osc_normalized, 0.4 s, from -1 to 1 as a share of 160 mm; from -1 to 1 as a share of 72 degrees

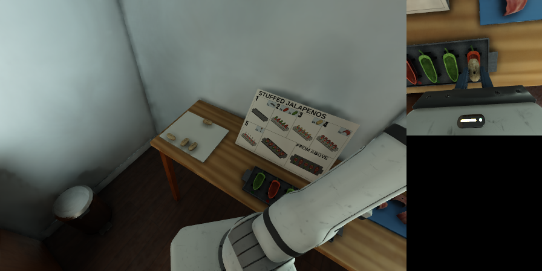R 146 -366 890, 0 0 -100, -69 -72 0, 26. Base. Head -9 48. Camera 1 137 1568, 65 -11 -75, -16 -99 0

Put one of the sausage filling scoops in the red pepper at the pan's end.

[-0.002, 0.004, -0.045, 0.000, 0.000, 0.000, 0.58, 0.000, 0.000, 0.000, 0.000, 0.000]
